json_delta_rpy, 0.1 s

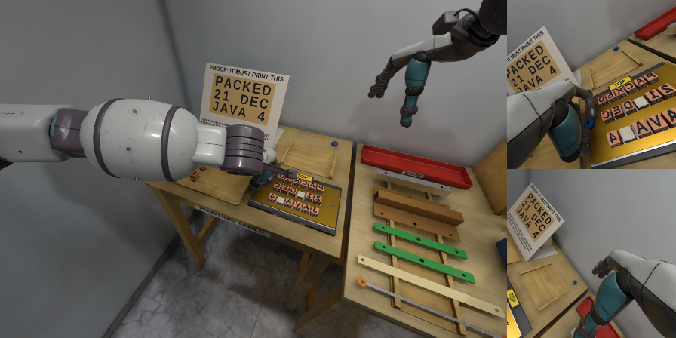R 685 -369 254, 0 0 -100, 100 0 0, 119, tips 21 -14 152, 30 130 154, 6 130 154. L 629 -53 29, 0 0 -100, -95 30 0, 1, tips 12 -41 133, 38 -70 135, 8 -55 90. Base. Head -3 46. Camera 242 -4 494, 70 -3 -72, -5 -100 0

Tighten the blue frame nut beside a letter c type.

{"left": {"grip": 0.04, "thumb": {"thumb_x": -0.9, "thumb_y": 1.7, "thumb_z": 0.1}, "index": {"index_x": 1.1, "index_y": -1.4, "index_z": 0.1}}}
